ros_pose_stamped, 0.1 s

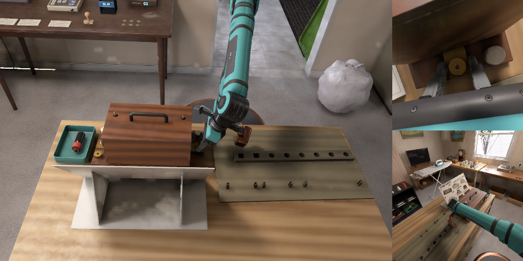R 535 -220 44, -10 -43 -89, -98 22 1, 37. Camera 1328 -367 954, -68 11 -72, 11 99 5
pose: {position: {x: 0.5353, y: -0.2201, z: 0.0440}, orientation: {x: 0.610, y: -0.758, z: 0.141, w: 0.181}}
gripper: {position: 0.0373}

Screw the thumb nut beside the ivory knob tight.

pose: {position: {x: 0.5341, y: -0.2201, z: 0.0451}, orientation: {x: 0.811, y: -0.537, z: 0.193, w: 0.129}}
